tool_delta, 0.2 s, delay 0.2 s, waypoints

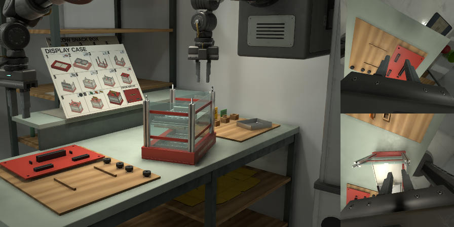R 122 200 1477, 0 100 0, 99 0 -17, 24. L -416 238 1071, 0 100 0, -85 0 53, 40. Base. Camera 454, 0 22 98, 100 0 0

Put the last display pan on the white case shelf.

R566561502499500489500 L499500500 B500500500
